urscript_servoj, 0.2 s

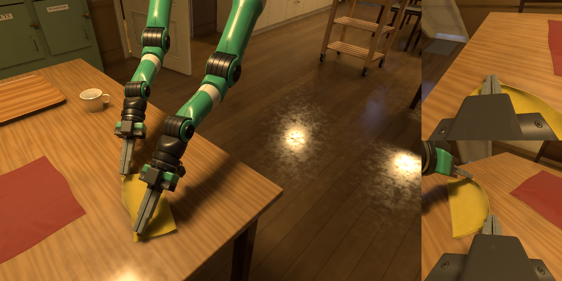R joints -33 37 42 7 -24 -8, 526 154 28, 66 49 -57, 59 -81 0, 1. L joints 11 36 47 -8 -31 9, 612 334 28, 76 22 -61, 27 -96 0, 1. Torso joints 209. Base. Camera 788 701 570, -59 -52 -62, -66 75 0
servoj([-0.5734, 0.6472, 0.7352, 0.1221, -0.4188, -0.1405]) # right
rq_move(252) # right
servoj([0.1906, 0.6299, 0.8122, -0.1322, -0.5333, 0.1632]) # left
rq_move(251) # left
set_torso([0.209])
set_base([0.000, 0.000, 0.0000])

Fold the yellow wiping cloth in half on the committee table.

servoj([-0.5736, 0.6855, 0.6313, 0.0942, -0.3689, -0.1087]) # right
rq_move(255) # right
servoj([0.1902, 0.6759, 0.6964, -0.1297, -0.4824, 0.1601]) # left
rq_move(255) # left
